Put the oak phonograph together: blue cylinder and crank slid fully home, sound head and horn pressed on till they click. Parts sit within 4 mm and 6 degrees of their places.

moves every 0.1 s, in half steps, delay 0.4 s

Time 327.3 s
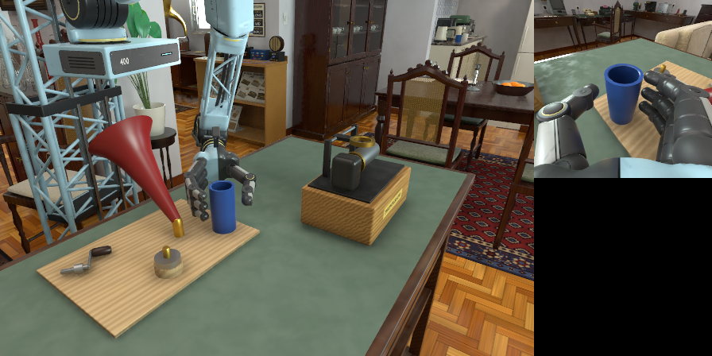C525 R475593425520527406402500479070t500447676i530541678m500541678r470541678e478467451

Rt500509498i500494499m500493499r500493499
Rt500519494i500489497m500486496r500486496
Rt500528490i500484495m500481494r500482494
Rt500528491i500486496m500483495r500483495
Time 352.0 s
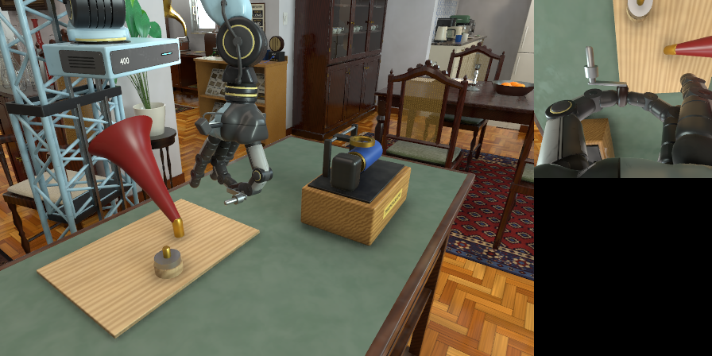C525 R486580415493599489426502567011t500480657i530601674m500515659r470608670e437409449

R547510604502492504500
R548508602499492504500
R547506601499492504500
R547508604500492503500
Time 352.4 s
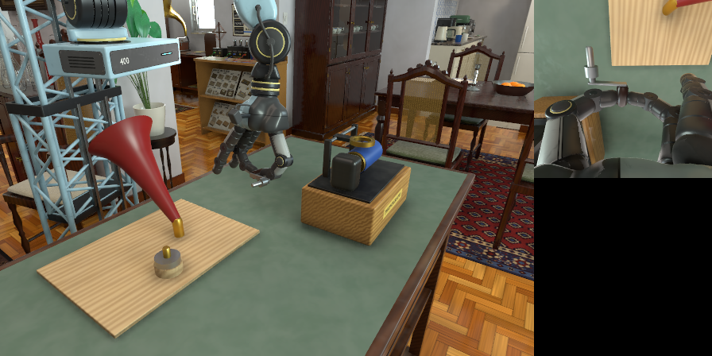C525 R495582436490599488422500563011t500480657i530601674m500515659r470608670e449409461

R545508602500492503500
R545508602500492503500
R545508602500492503500
R547508604500494503500
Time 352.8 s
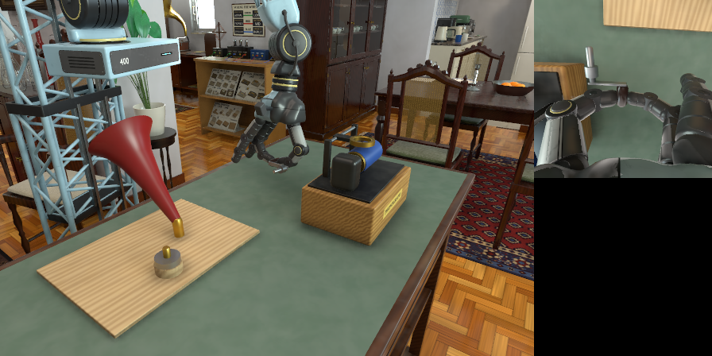C525 R505583457488598487419498558011t500480657i530601674m500515659r470608670e460410473

R547508604500494503500
R550508601500492503500
R552510598499492501500
R562512590500494497500
